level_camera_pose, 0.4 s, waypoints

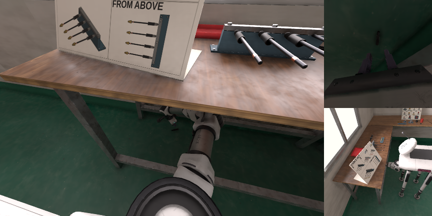R 94 778 591, 32 93 19, -51 0 86, 36. Base. Camera 904, 0 71 70, 100 0 0
R524694398532593519449500586036 B500500500

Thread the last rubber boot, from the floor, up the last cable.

R530720401533593519450500587036
